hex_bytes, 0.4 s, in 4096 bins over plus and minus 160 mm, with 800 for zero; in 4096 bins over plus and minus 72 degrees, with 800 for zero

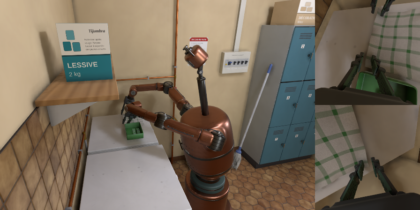R -344 848 1776, -41 91 6, -89 -39 -22, 28. L -295 847 1577, -44 80 41, 90 39 21, 28. Camera 890, 0 39 92, 100 0 0

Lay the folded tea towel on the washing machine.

7AD8E659A80D8007FEB259237175E77EE7FD7FEB2F
